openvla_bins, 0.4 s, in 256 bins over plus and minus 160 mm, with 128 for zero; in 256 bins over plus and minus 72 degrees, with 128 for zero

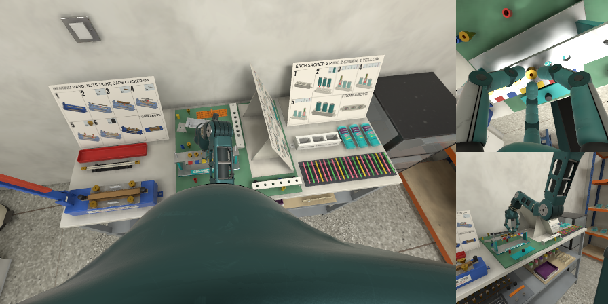R -75 -2 849, -1 46 89, 67 66 -33, 19, tips 0 -20 151, 16 9 151, -14 8 151. Base. Head -7 62. Camera 874, 0 -47 -88

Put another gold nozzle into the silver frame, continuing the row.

128 124 119 128 128 128 47 128 127 129 129 129 128 125 130 129 128 128 128 128 128
